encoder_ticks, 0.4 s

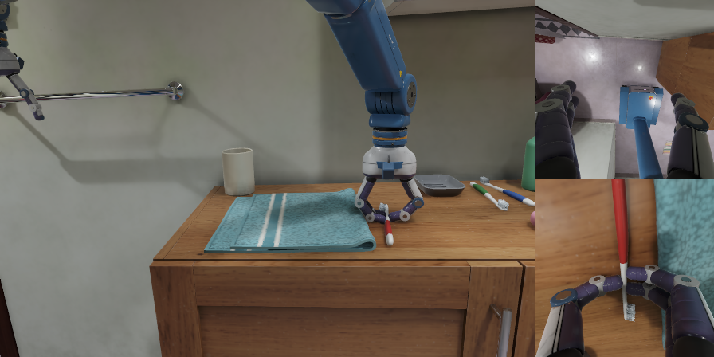R joints 108 44 54 -15 -50 -114, 538 -597 -1, 0 0 -100, 16 99 0, 2, tips 0 -11 129, 12 9 130, -12 8 130. L joints 131 0 65 0 -65 90, 658 226 220, 0 0 -100, 0 -100 0, 126, tips 0 75 145, 12 -74 147, -12 -74 147. Torso joints 737. Camera -153 -452 267, 96 11 -25, 10 -99 -5
3277,2550,2658,1874,1482,754,2,0,-11,129,12,9,130,-12,8,130,3541,2049,2790,2048,1308,3070,126,0,75,145,12,-74,147,-12,-74,147,737

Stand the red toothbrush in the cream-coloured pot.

3301,2556,2673,1852,1478,767,0,0,-5,126,12,5,128,-12,3,128,3541,2049,2791,2048,1308,3070,126,0,75,145,12,-74,147,-12,-74,147,737
